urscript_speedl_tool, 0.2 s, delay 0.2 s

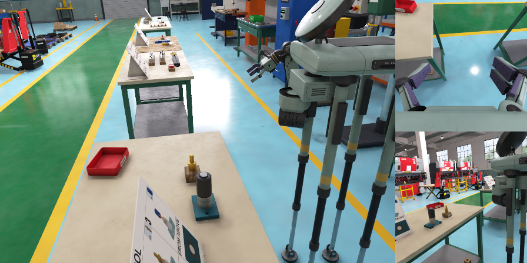R 264 466 1611, -79 61 6, 4 -5 100, 120. Base. Camera 702, -2 44 90, 100 4 0

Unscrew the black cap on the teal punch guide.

speedl(in_tool([0.191, -0.137, 0.208, 0.29, -0.20, -0.12]), a=5)
rq_move(0)
set_base([0.000, 0.000, 0.00])
